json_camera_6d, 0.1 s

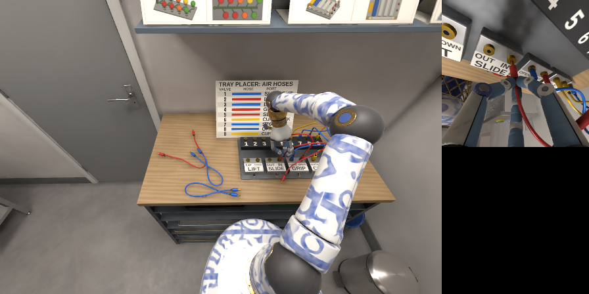R 285 26 803, 31 81 51, 95 -27 -14, 5, tips 0 -8 147, 9 6 148, -10 8 149. Base. Head 0 50. Camera 735, 0 -64 -77
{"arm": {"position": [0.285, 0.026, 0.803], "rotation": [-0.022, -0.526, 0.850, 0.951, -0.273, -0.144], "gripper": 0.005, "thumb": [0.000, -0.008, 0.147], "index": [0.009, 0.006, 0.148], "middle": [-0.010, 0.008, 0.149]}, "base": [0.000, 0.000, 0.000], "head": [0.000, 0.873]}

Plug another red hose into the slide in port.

{"arm": {"position": [0.285, 0.027, 0.802], "rotation": [-0.014, -0.519, 0.855, 0.952, -0.268, -0.147], "gripper": 0.000, "thumb": [0.000, -0.012, 0.148], "index": [0.004, -0.003, 0.144], "middle": [-0.007, 0.004, 0.147]}, "base": [0.000, 0.000, 0.000], "head": [0.000, 0.873]}
